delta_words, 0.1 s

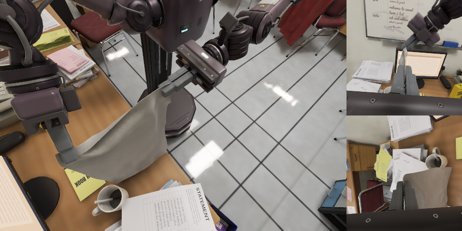R -168 296 76, 16 78 -60, -52 58 62, 2. L 0 269 207, -77 11 -63, -64 -3 77, 2. Camera 712, 5 88 48, 100 -6 0

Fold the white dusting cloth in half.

R left 13 up 11 away 17 ccw 1 tipright 1 open 2 L left 13 up 11 away 18 tipnear 1 cw 1 tipright 1 close 1
